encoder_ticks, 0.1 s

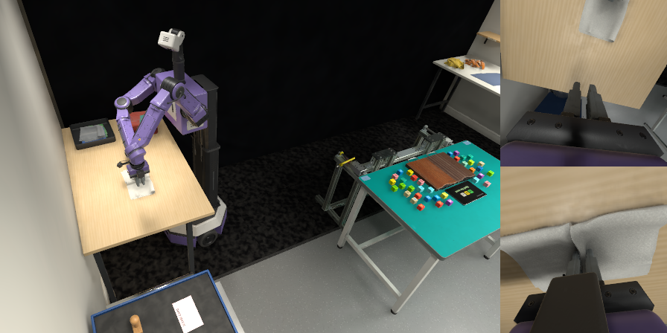R joints 73 -9 73 69 54 85 67, 408 133 816, 0 -1 -100, 17 99 -1, 13. L joints 151 12 -17 105 17 -53 78, 469 382 1031, 0 -9 -100, -100 6 0, 16. Torso joints 810. Base. Camera 795 1629 2219, -48 -59 -65, -81 57 8
2878,1948,2882,2834,2661,3017,2816,13,3767,2189,1853,3244,2246,1441,2931,16,810,0,0,2048

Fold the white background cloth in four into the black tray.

2883,1947,2884,2835,2663,3022,2814,13,3767,2189,1853,3244,2246,1442,2931,16,810,0,0,2048
